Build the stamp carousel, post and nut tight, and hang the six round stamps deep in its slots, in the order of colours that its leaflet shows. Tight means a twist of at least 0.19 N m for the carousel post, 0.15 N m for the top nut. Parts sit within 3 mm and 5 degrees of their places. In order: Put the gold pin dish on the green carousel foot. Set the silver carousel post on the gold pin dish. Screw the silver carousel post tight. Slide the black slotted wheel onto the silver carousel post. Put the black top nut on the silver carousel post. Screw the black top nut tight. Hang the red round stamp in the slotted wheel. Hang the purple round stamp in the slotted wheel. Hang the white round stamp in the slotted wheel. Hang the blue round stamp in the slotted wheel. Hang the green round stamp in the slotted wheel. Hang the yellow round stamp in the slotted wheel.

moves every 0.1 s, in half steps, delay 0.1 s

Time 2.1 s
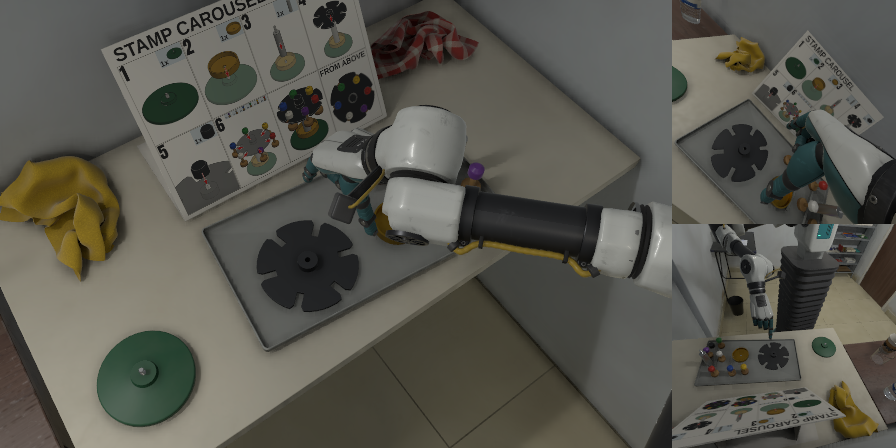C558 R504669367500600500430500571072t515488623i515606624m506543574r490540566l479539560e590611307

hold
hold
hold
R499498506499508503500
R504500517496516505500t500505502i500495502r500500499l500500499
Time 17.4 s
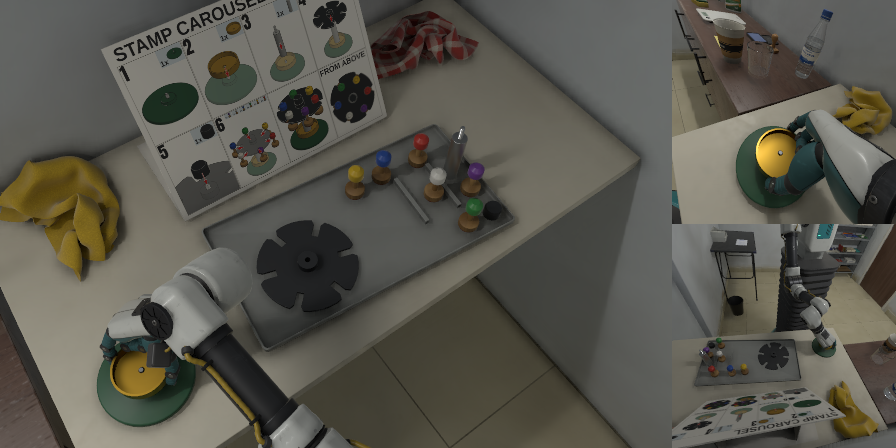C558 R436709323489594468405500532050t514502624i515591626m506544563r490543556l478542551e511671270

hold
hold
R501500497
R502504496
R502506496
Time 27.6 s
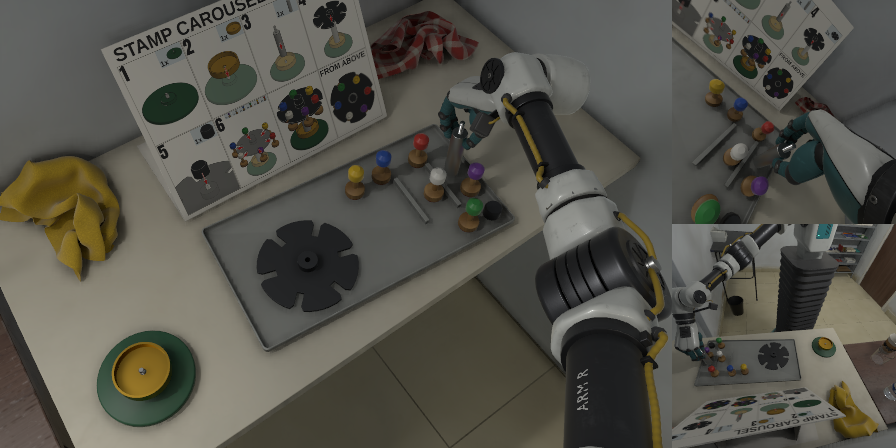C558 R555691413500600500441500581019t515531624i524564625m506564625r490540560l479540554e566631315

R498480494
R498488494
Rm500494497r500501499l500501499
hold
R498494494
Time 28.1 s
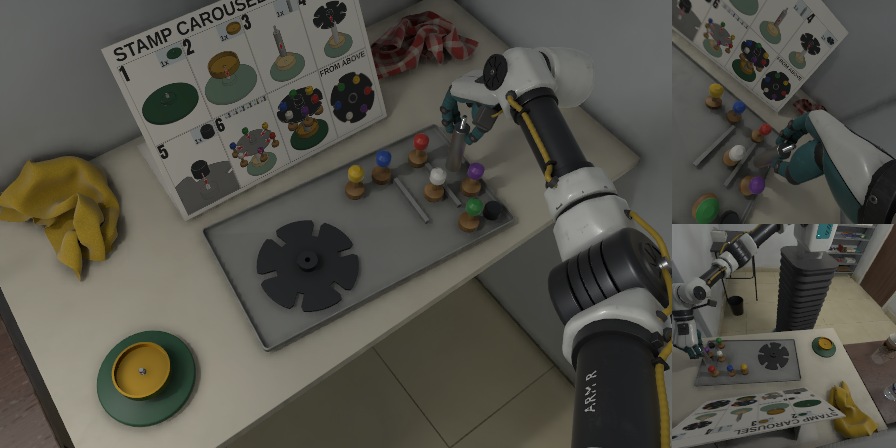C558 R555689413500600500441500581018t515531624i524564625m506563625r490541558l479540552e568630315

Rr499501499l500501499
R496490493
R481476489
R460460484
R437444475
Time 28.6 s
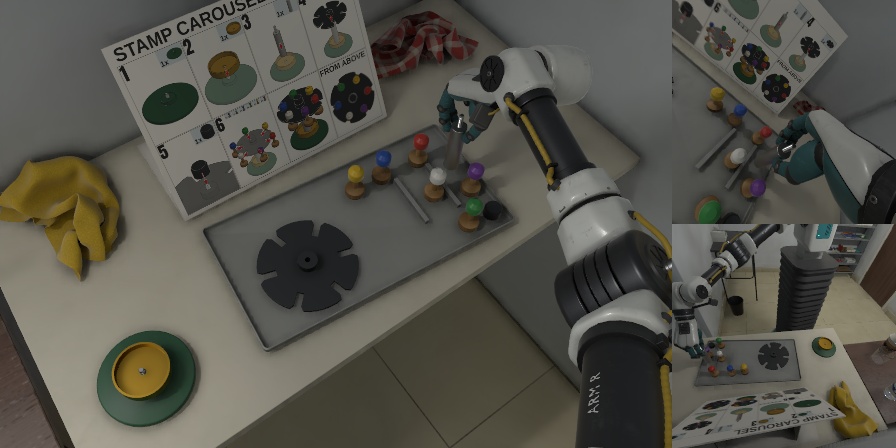C558 R553686412500600500441500581018t515531624i524564625m506564625r490542556l478542551e570630314

R421434469
R407440462
R397452458
R394472451
R396488447
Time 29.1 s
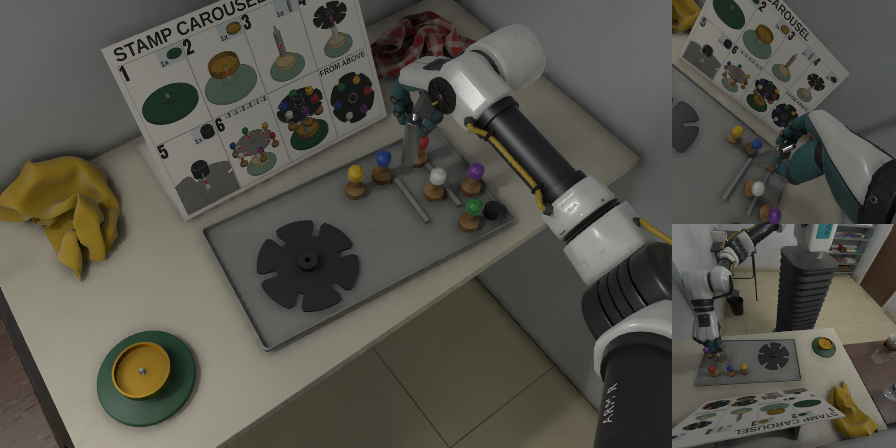C558 R531674404500600501441500581018t515531624i524564625m506564625r490542556l478542551e576630310

R398498441
R398500441
R398496441
R397492444
R396490442
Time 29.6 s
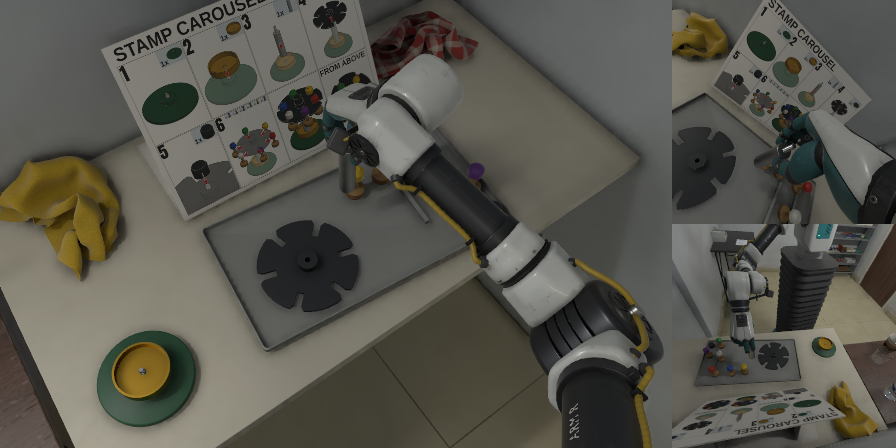C558 R506674391500600501441500581018t515531624i524564625m506564625r490542556l478542551e566643307

R396494440
R401496439
R403496438
R403496438
R405496438
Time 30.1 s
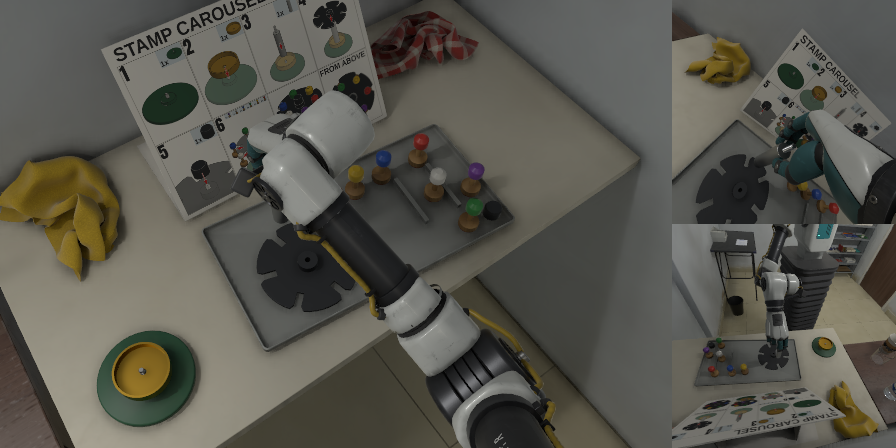C558 R481673376500600500441500581018t515531624i524564625m506564625r490542556l478542551e541658300

R425494449
R448494463
R474496479
hold
hold
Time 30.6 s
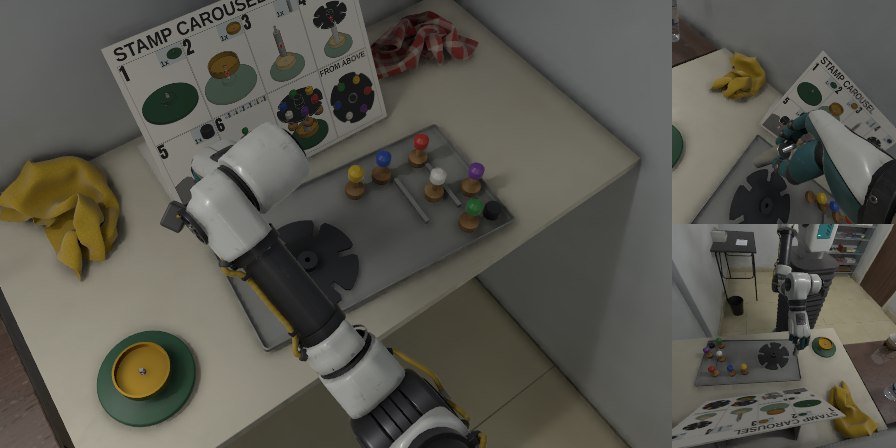C558 R466673367500600500441500581018t515531624i524564625m506564625r490542556l478542551e521664291

Ri498491497m500494498r500501499
hold
hold
B500500501
B498498504
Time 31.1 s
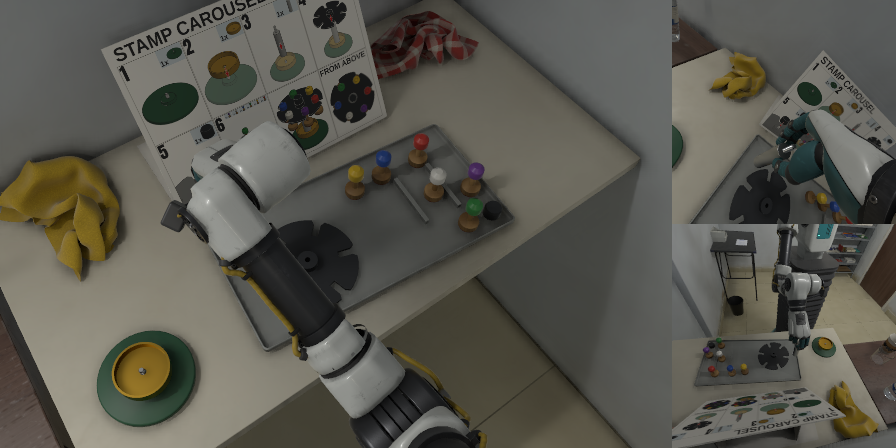C558 R467673367500600500441500581018t515530624i523564625m506564625r490543556l478542551e521664291

B495494511
B492489519
B489484527
B485480535
B482476542
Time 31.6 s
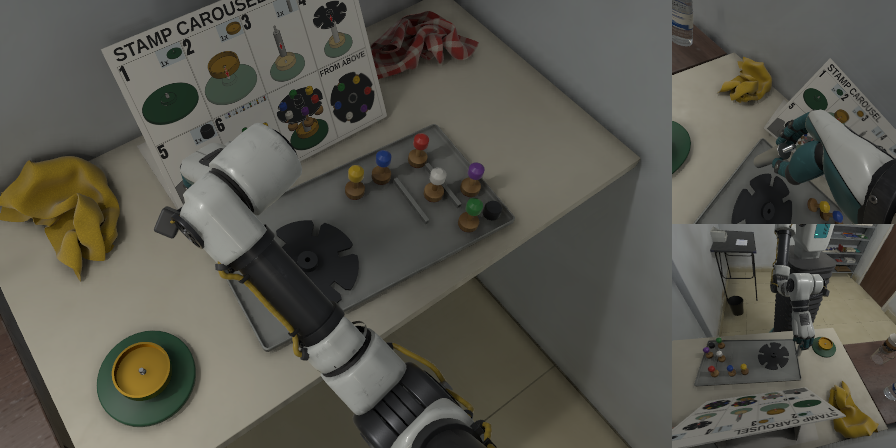C558 R463673365500600500435500576018t515530624i523564625m506564625r490543556l478542551e523664293

B480473547
B479470552
B477468557
B476465561
B475463563
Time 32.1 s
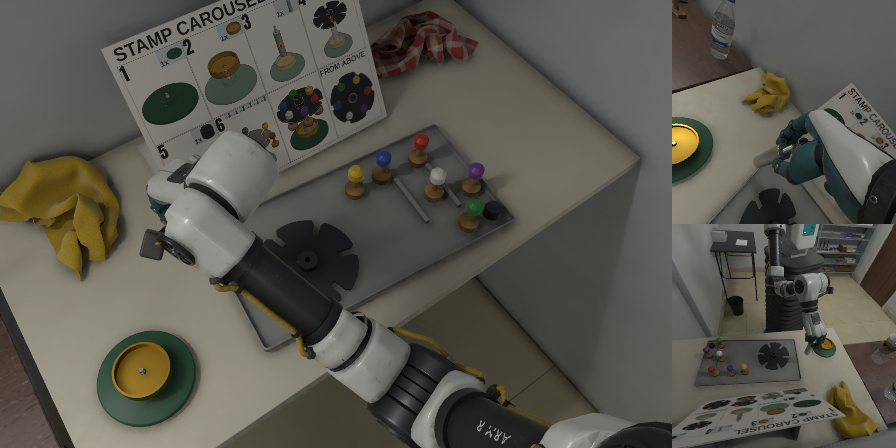C558 R454673358500600500422500562018t515530624i523564625m506564625r490543556l478542551e526663298

B474462566
B474462566
B474463564
B474464563
B475465560
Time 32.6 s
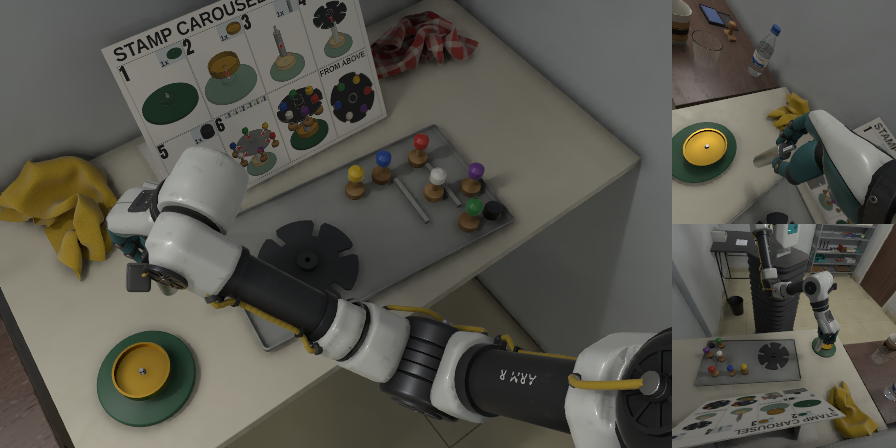C558 R444673347500600500409500541018t515530624i523564625m506564625r490543556l478542551e529663307

Rt500515495 B477467557
B479469554
B481473548
B483476542
B485480535
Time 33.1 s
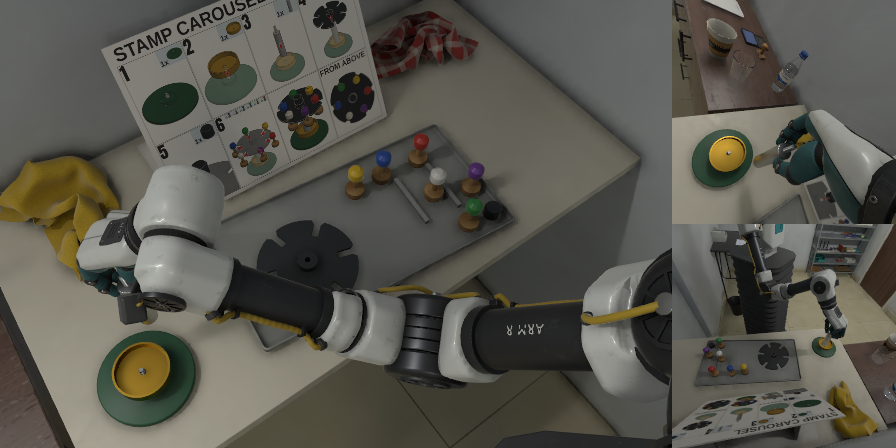C558 R439673337500600500402500522018t514531624i523564625m506564625r490543556l478542551e529664315

B488485528
B491489520
B495493512
hold
hold
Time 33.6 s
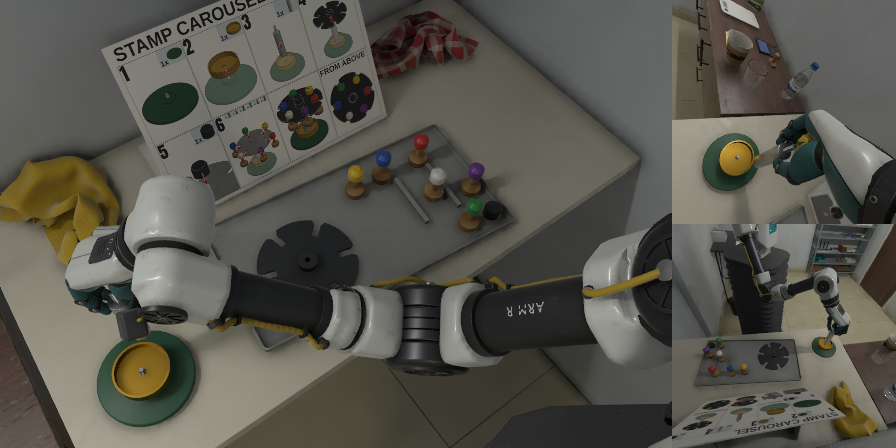C558 R437673332500600500401500513018t514531624i523564625m506564625r490543556l478542551e529664318

hold
hold
hold
R504496499500498500500
R502496496500490500500
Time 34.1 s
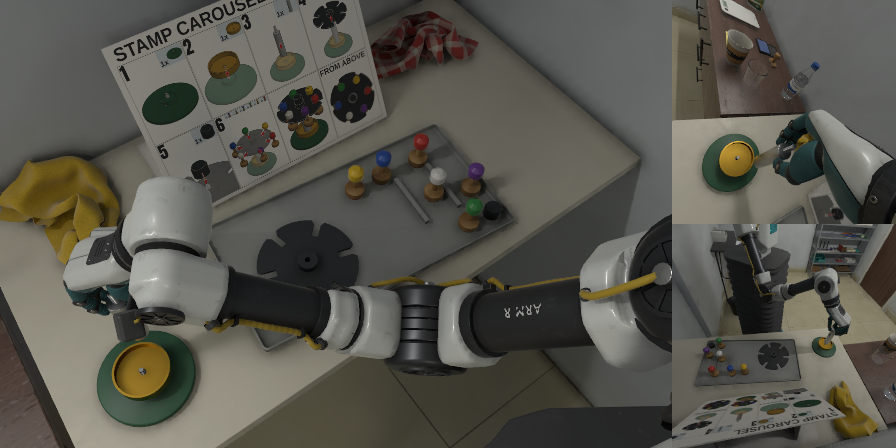C558 R437673332500600500401500513018t514531624i523564625m506564625r490543556l478542551e529664318

R503498493500482500500
R502498492500472500500
R502500492500464500500
R500500490500460500500
R502500492500460500500t502515496
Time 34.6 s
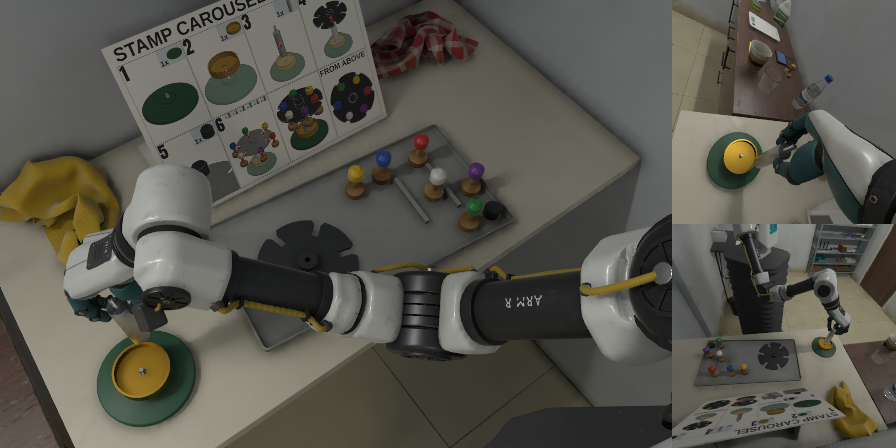C558 R437674331500600500400500495018t514531624i523564625m506564625r490543556l478542551e530663322

R500500490498460501500
R499502491498460501500
R500504490500458500500
R502502492500460500500
R502502492500460500500
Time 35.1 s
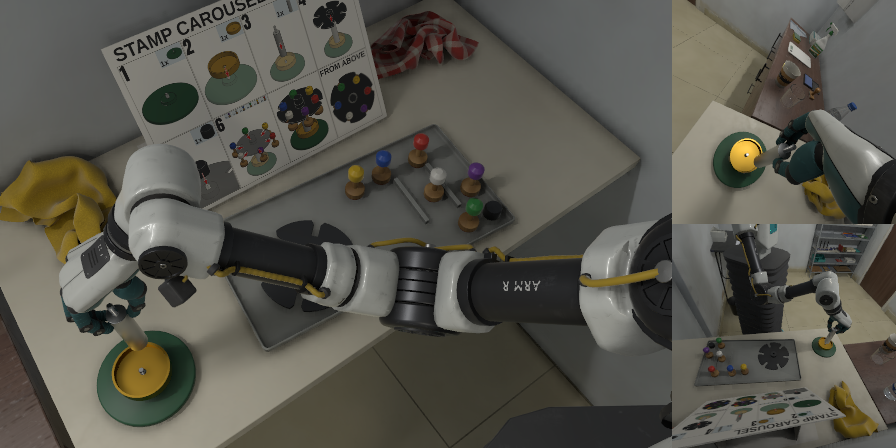C558 R436676329500600500410500457018t514530624i523564625m506564625r490543556l478542551e529660328

R500502493498460501500
R500502490498460501500
R500502490500460500500
R500502490500460500500
R500502490500458500500
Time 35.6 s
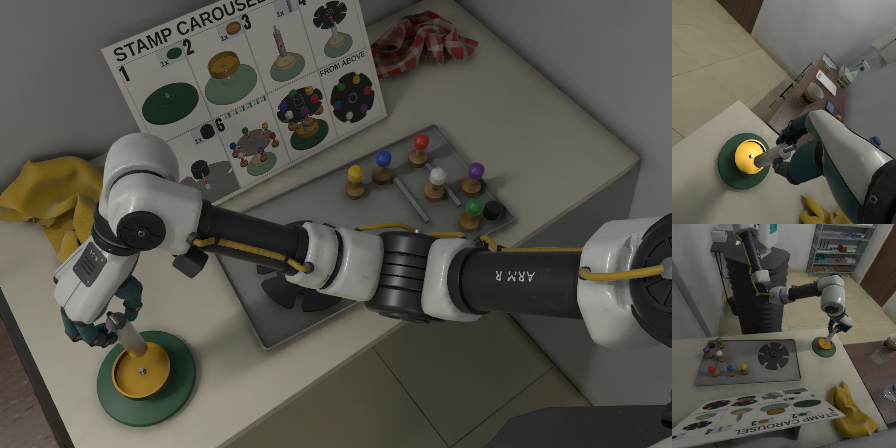C558 R436677327500600500430500429018t514530624i523564625m506564625r490543556l478542551e525655331

R502502492500460500500
R503502491500460500500
R502500492500460500500
R502500492500460500500
R502502492500460500500
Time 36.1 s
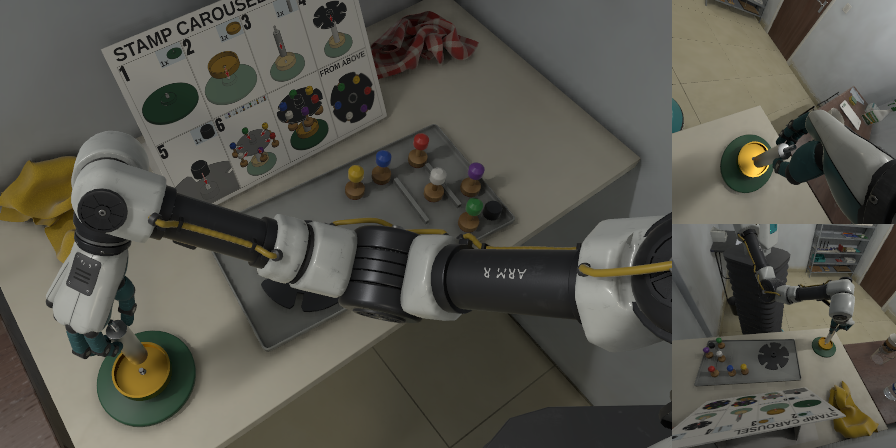C558 R436679326500600500456500410018t514530624i523564625m506564625r490543556l478542551e517650329

R502504492500460500500
R502502492500460500500
R502500492500460500500
R502500492501460502500
R500504490501462502500
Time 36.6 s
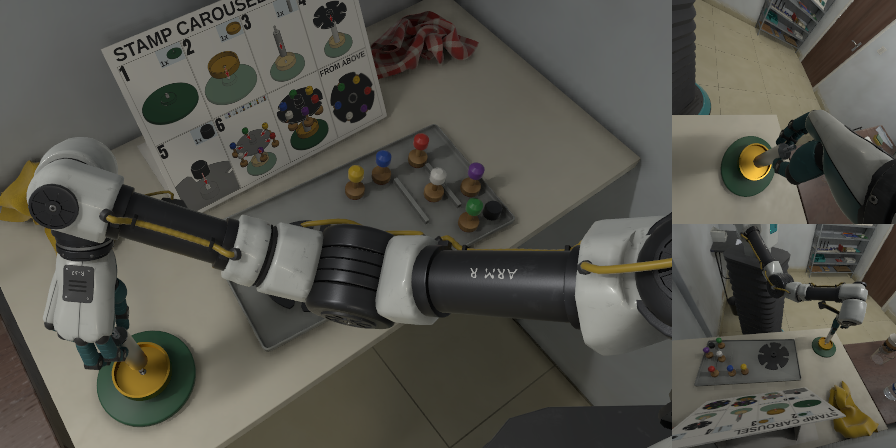C558 R436681324500600500490500401018t514530624i523564625m506564625r490543556l478542551e509644325

R501510494500472500500
R502514496500484500500
R503510498500492500500
R503504498
hold
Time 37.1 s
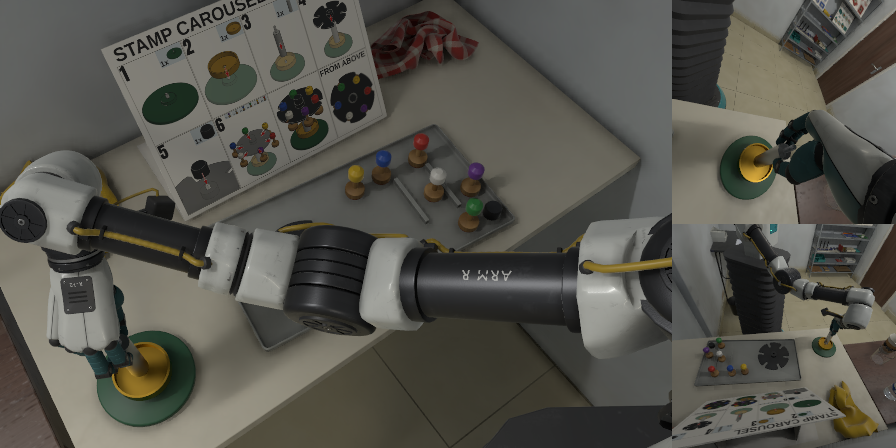C558 R435684323500600499512499401018t514530624i523564625m506564625r490543556l478542551e503638322

hold
hold
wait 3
R503496501
hold
Rt503515495
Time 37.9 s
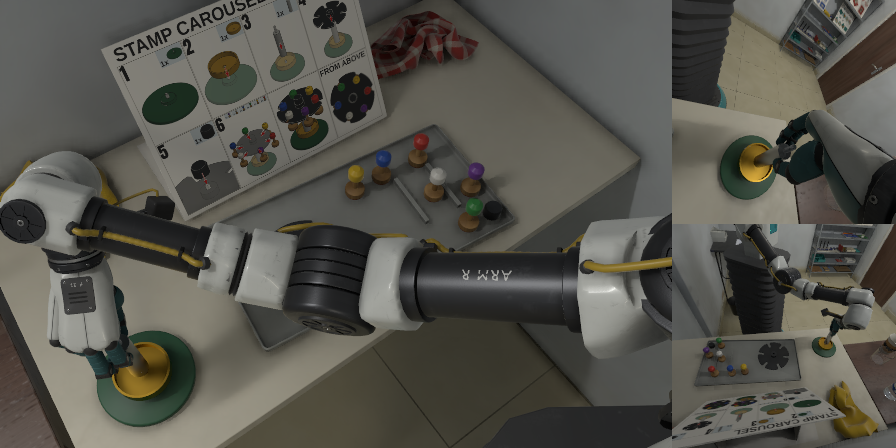C558 R435685323500600499512499401018t514530624i523564625m506564625r490543556l478542551e503638321

R503494498
hold
R505496497
R507498496
hold
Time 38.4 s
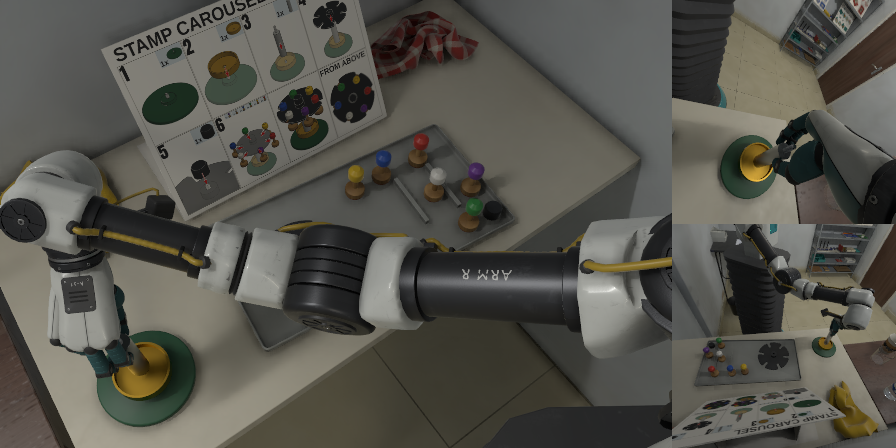C558 R435685323500600499511499401018t515531624i523564625m506564625r490543556l478542551e503638322

R505498497
R502496496
hold
hold
hold
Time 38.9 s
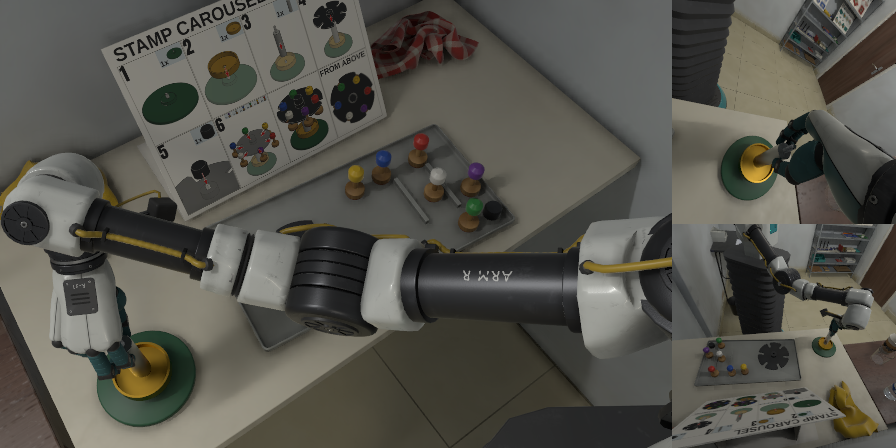C558 R436685323500600499511499401018t515531624i523564625m506564625r490543556l478542551e504639321

R502498499
R501504497
R502506496t501515495
R505504497
R503500498
R503498498
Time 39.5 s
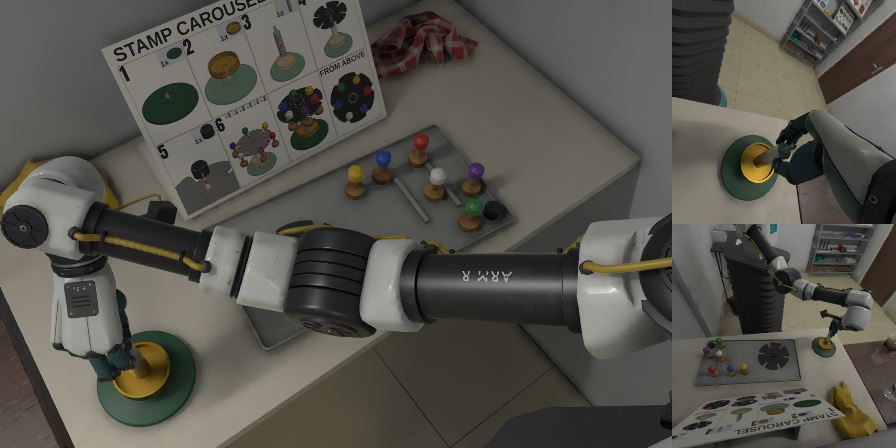C558 R436687323500600499511499401018t515531624i523564625m506564625r490543556l478542551e504639321

hold
hold
R503496498500516500500
R503496501502536499500
R503496501502564499500
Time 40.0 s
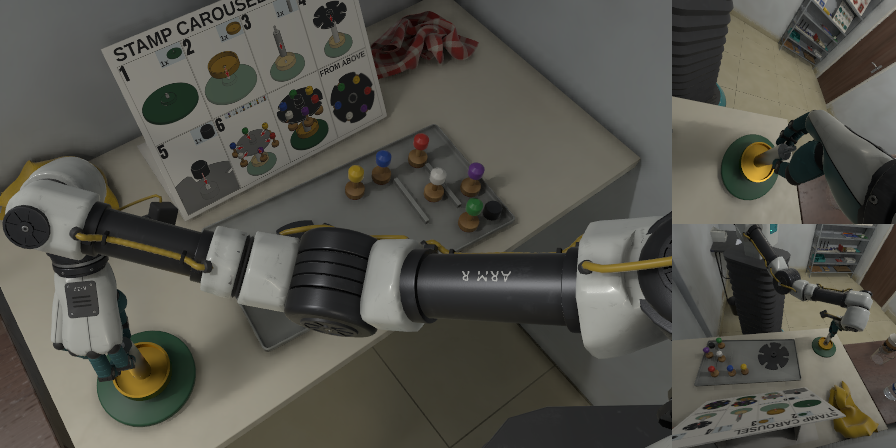C558 R435687323500600499508499400019t515530624i523563625m506563625r490543556l478542551e504640322

R503496501501584502500
R503496501501600502500
R503496501500610500500
R503496501500616500500
R504496499501618502500
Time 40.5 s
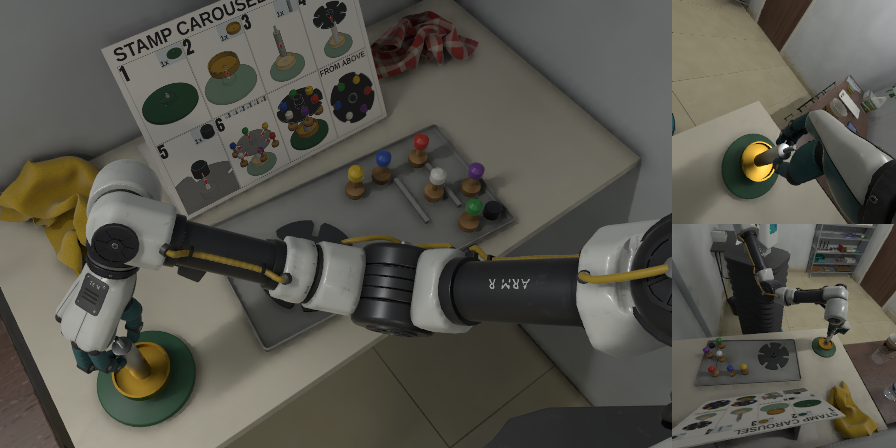C558 R436687323501600500439501420018t514530624i523564625m506564625r490543556l478542551e523656327

R503498498501620502500
R503498498501618502500
R502498499502620499500
R502498499502620499500
R501498497502620499500
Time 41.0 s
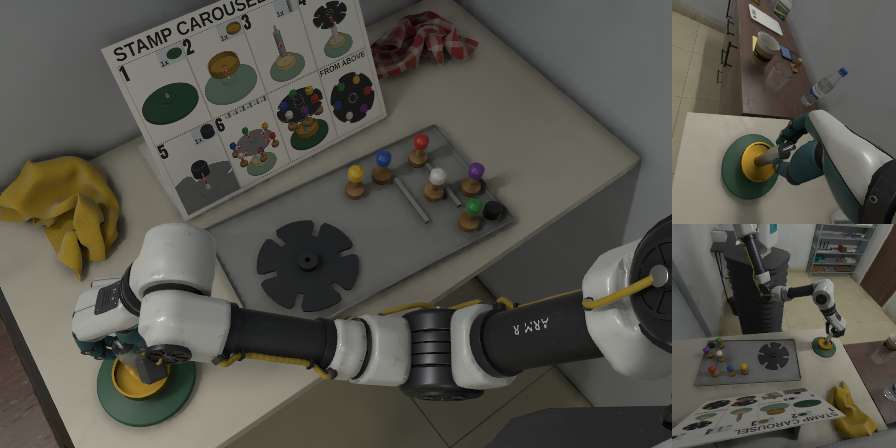C558 R436687323500600499401500510018t515531624i523564625m506564625r490543556l478542551e533667309

R501498497502618499500
R499498498502618499500
R501498497503618498500
R501496497503618498500
R499498498502620499500
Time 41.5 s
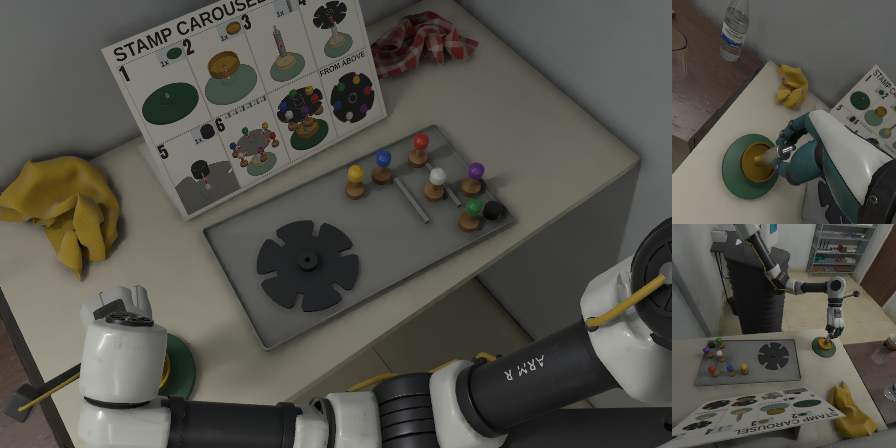C558 R436687323500600499457501590018t515530624i523564625m506563625r490543556l478542551e523662290

R500498500500614500500
R502498499500606500500
R503496501500590500500
R503492501500554500500
R504490499
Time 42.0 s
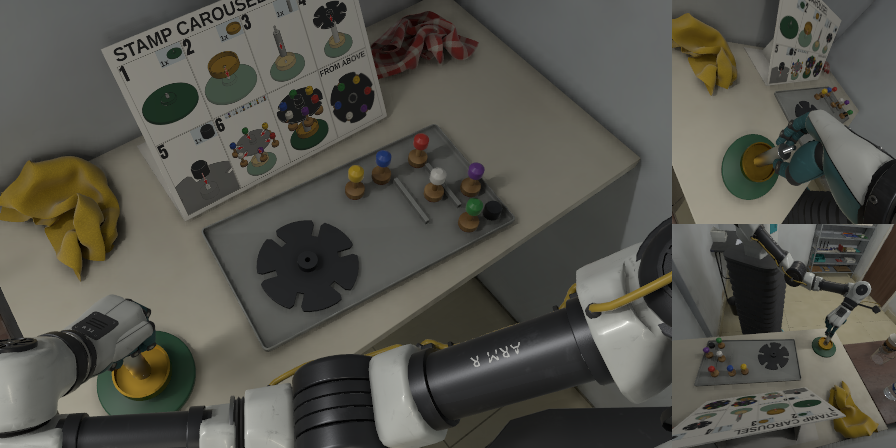C558 R435687323500600500547500588018t514530624i523564625m506563625r490543556l478542551e503643290

hold
hold
R504490502500490500500t503514496i499493498m500495498
R504492502500472500500t501507498i500497499m500498499
R503492501500438500500t499500500i500501500m500501500
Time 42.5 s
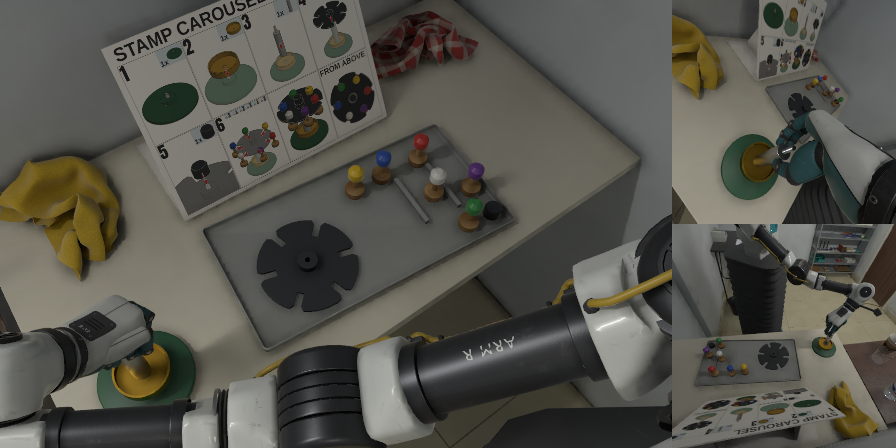C558 R435687323500600500553500585019t515530624i523564625m506563625r490543556l478542551e502641291

R502492499500408500500t499498500i500503500m500503500
R503494498500388500500t499497500i500505500m500505500
R502496496500382500500t499493499i500507500m500508500r500499502l500499501
R502498496501380502500t500494500r500498506l500499503
R502500499501380502500r500500505l500499503
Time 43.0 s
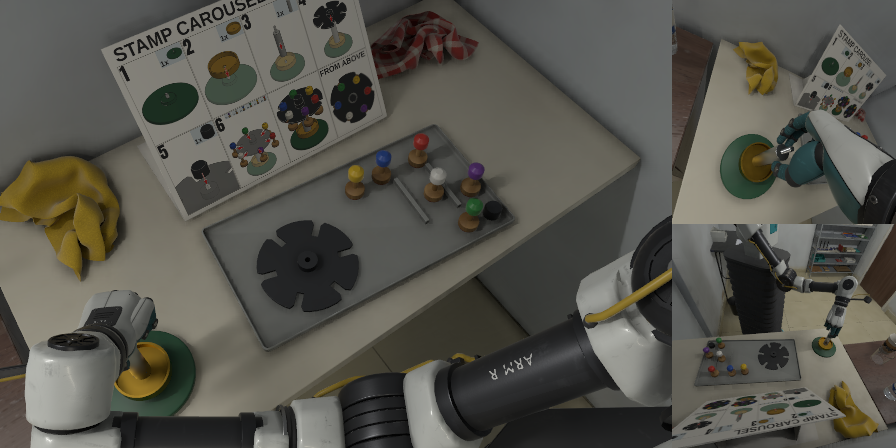C558 R436686323501600499480501598029t514525624i523569625m506569625r490542556l478541551e518658289

R503500498501380502500i500502500r500499503l501498505
R503498498498380501500m501501500r500500502l501499503
R503498498498382501500r500500502l500500503
R502498499498386501500r500500502l500500502
R501498497498386501500r500500502
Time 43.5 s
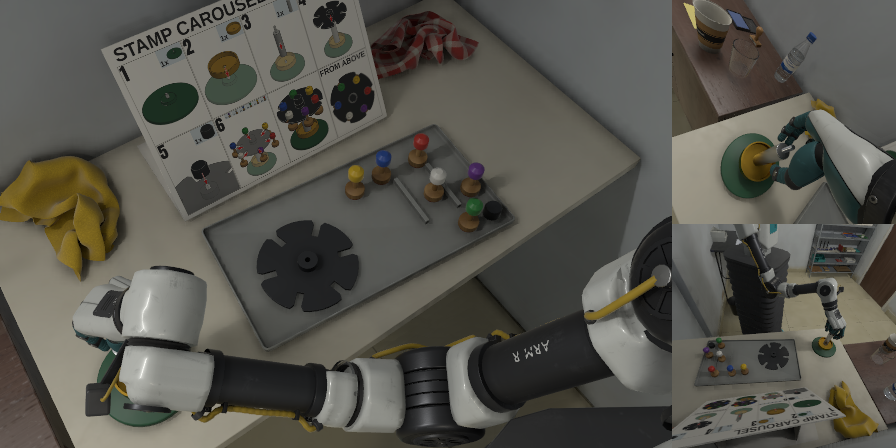C558 R436687323501600500406501533037t514520624i523573625m506573625r490541562l478539557e532668303

R502498496498384501500r500500502l501500502
R502498499497384499500r500500502
R502496499497382499500
R502496499497380499500r500499501
R502496499497382499500
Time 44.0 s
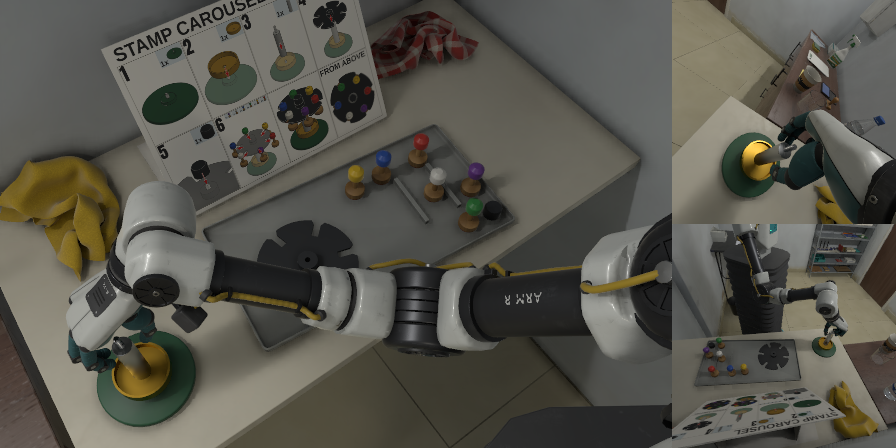C558 R436687323500600502421501439038t514520624i523573625m507573625r490541565l479539559e528660324

R502494499497392499500
R501494497497402499500
R502496496497414499500
R503494498499442498500
R503494498500474500500
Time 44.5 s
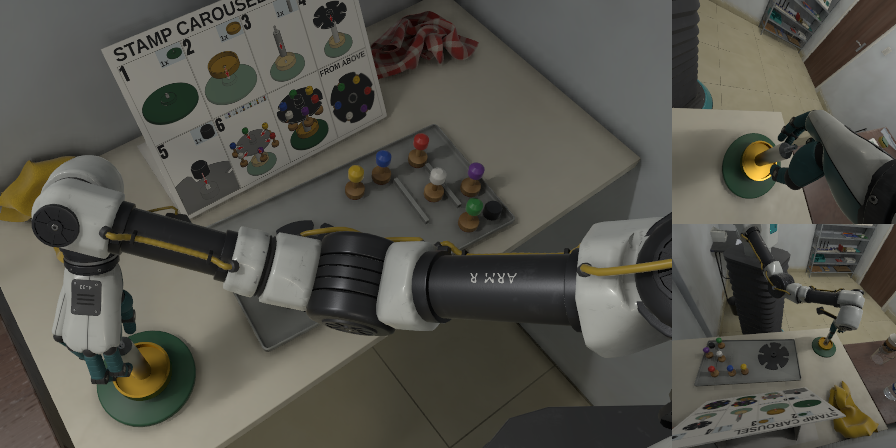C558 R435688324500600500499500400038t514520624i523573625m507573625r490540566l479540560e507642323

hold
hold
R503496498t501504500i500497500m500496500
R502496496500502500500t501512500i500489500m500489500
R502496496500504500500m500489500
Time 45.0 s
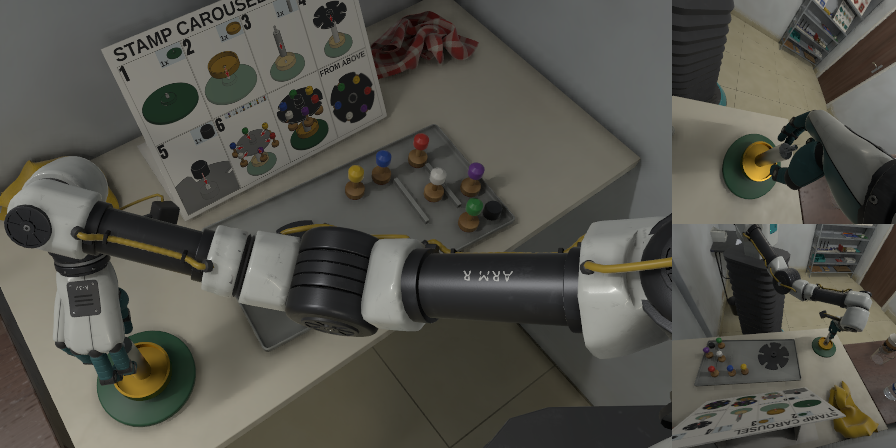C558 R436687324500600500511500401036t515521624i523572625m507572625r490540566l479540560e504639321

R502496496500506500500t500507500m500493500
R503496498500510500500t500502499i500502500m499500499
R504496499500518500500t501509497i500499499m499497498r500500497l500500498
R503498501502546499500t501510497
R503498498500572500500i499497499m500496498r500500497l501500497
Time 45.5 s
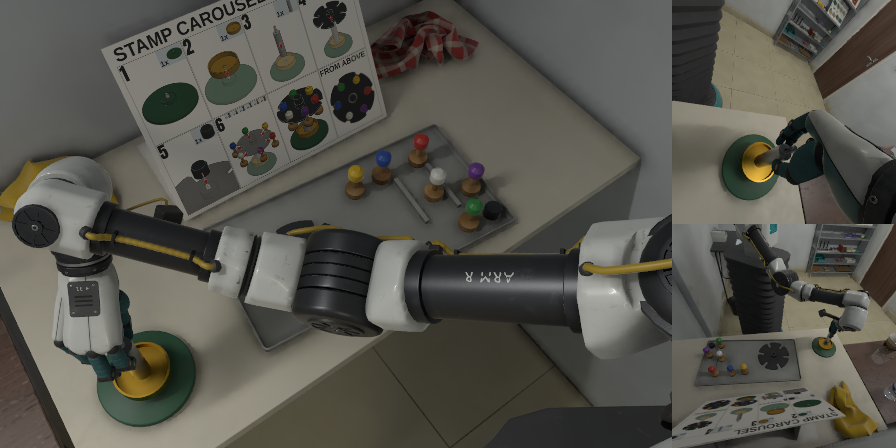C558 R436687323500600500503500400021t515529624i524565625m506566625r490540565l479540559e506641322

R505496497501592502500t501511497i499494498m500492497r500500497
R505496497501606502500t501513496i499493498m500491497l501501498
R504496495500614500500t502514496i499492498m500490497r500500497l500500498
R502498496498620501500t502515495l500500498
R502498496501618502500r500501497l500500498
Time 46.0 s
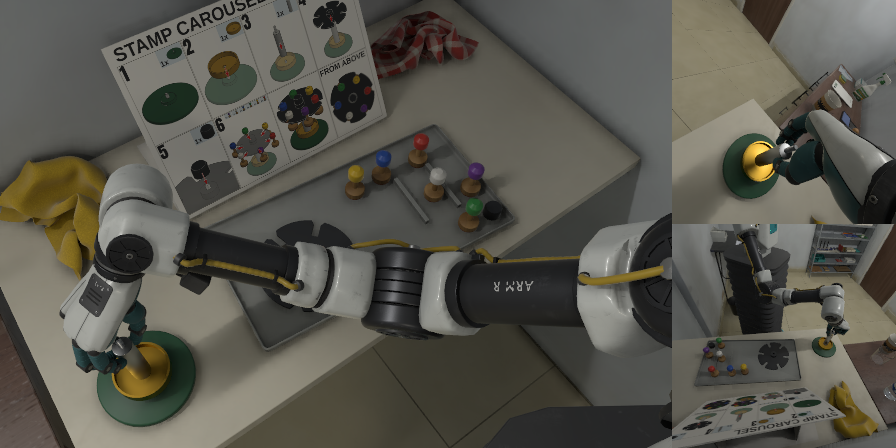C558 R436688323501600500431501428019t515531624i524564625m506565625r490540561l479540555e526658326

R502498496501616502500l500501498
R502498496500616500500m499490496r500501498l500501498
R501498497502618499500
R502498499503620498500r500501498l500501498
R503498498503622498500
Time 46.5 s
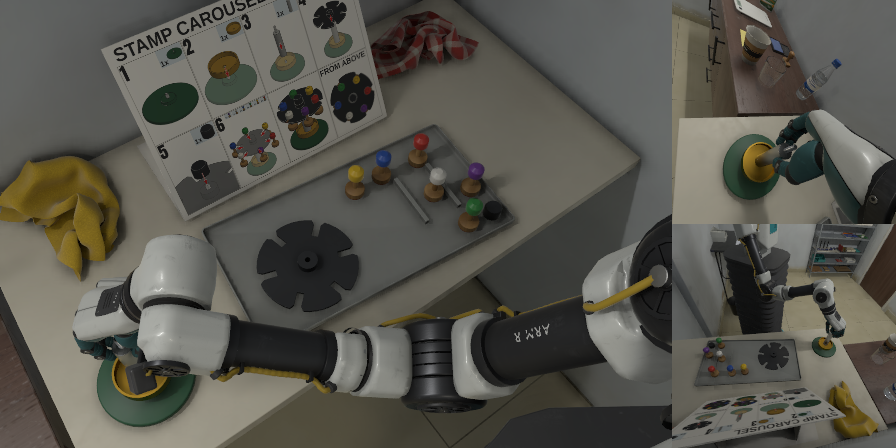C558 R436688323500600498402500520018t515531624i524564625m506565625r490541557l478541552e533668306

R503498498502620499500
R502498499502620499500i499492498r499501500
R502498499502620499500
R502496499502620499500
R502496499502616499500
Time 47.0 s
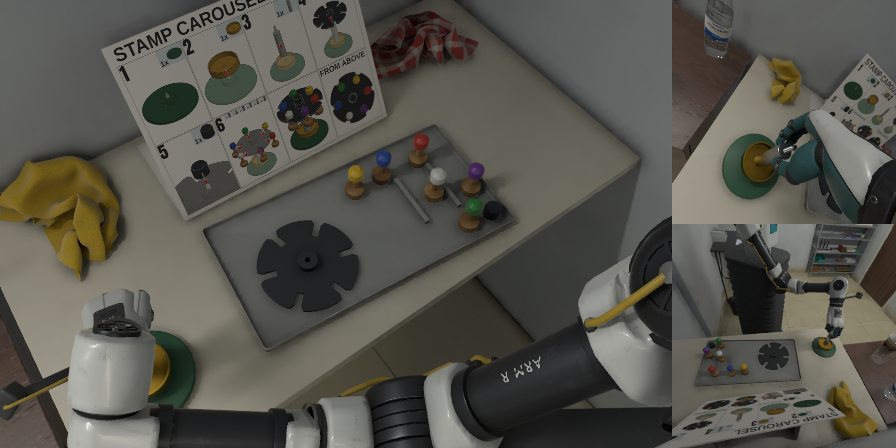C558 R435688323499600499468501595018t516531624i524564625m506564625r490542556l478542551e521661290

R502496499501608497500
R502496499499598498500
R503496498500566500500
R503496498500528500500
Rt500513496i499494498m500493497
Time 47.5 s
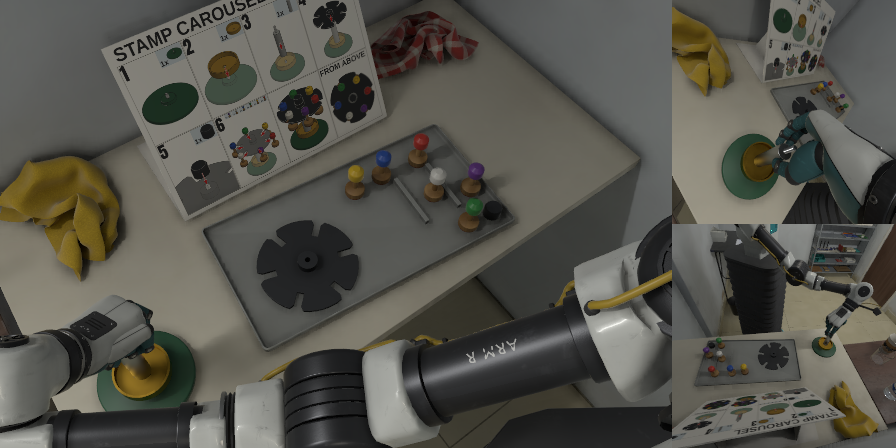C558 R435688323500600500548500588018t516531624i524563625m506564625r490543556l478542551e502642290

Rt500515495
Rt500516495i498493498m500492497
R503496498500494500500t500509498i499496499m500496499
R506496498500484500500t500501500i500499500m500499500
R505496497500460500500t500498500i500502500m500502500
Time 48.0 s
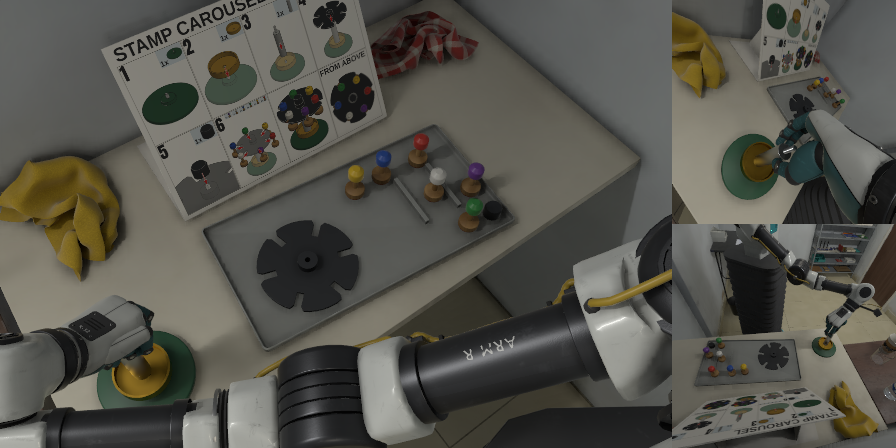C558 R435688323500600500552500586019t516530624i524564625m506564625r490543556l478542551e502641291

R505498497498424501500t499497500i500504500m500504500
R503498498499398503500t499493500i500507500m500508500r500499502l500499501
R503498498501384502500t499493500i500507500l500499504
R502496499501382502500r500498506l500499503
R503496501501382502500r500499504l501499505
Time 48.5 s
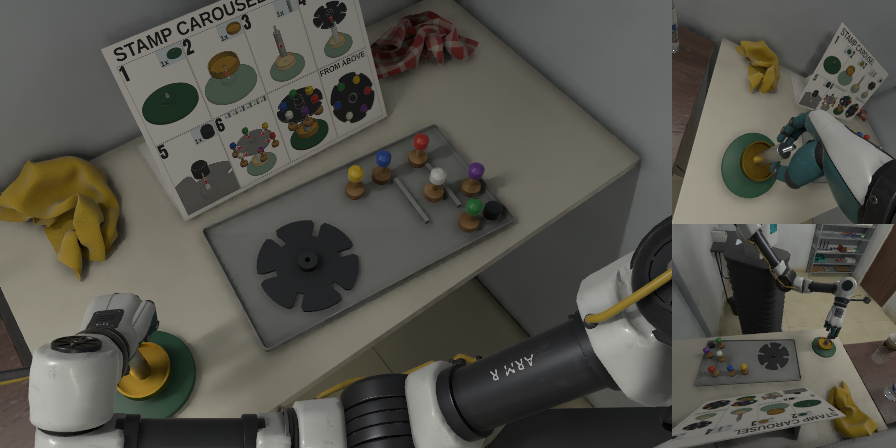C558 R436688322500600499480501598035t516522624i524572625m506572625r490541558l478541553e516657289

R503496501501382502500
R502496499501382502500r500500502l500500503
R501496497501380502500l500500502
R503496498499382503500r500500502
R503496498498384501500r500500502
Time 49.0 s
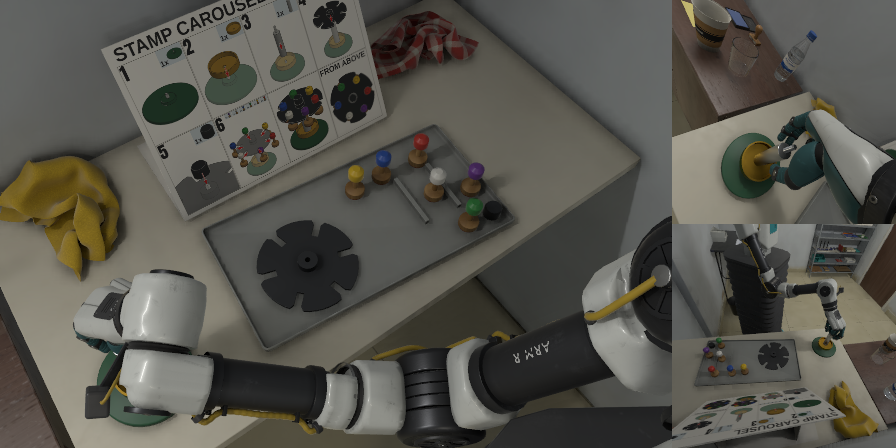C558 R436688323501600500410501543037t515521624i524573625m506573625r490540563l478540558e531667300

R503496498498382501500r500500502l501500501
R502494496498382501500r500500502
R503496498497382499500
R503496501497380499500l500499501
R501494502497380499500
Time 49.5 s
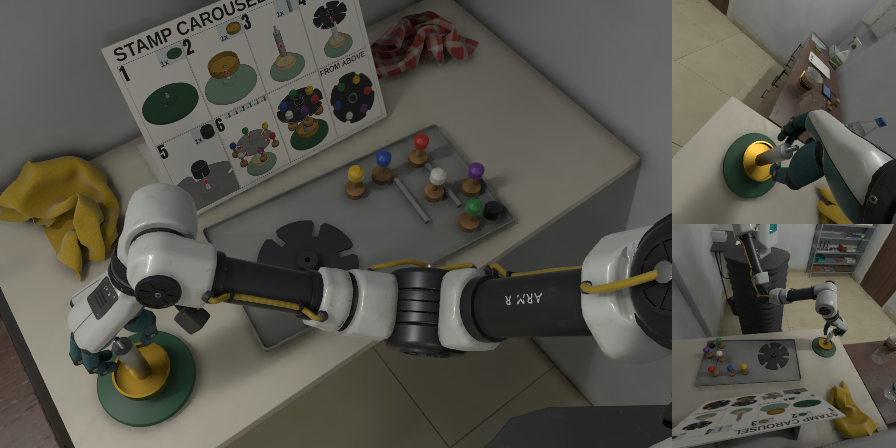C558 R436688323500600501416501446037t515521624i524573625m506573625r490540566l479540559e530662323

R500492500497384499500
R501492497497396499500
R501494497499408498500
R503494498500430500500
R505492497500460500500
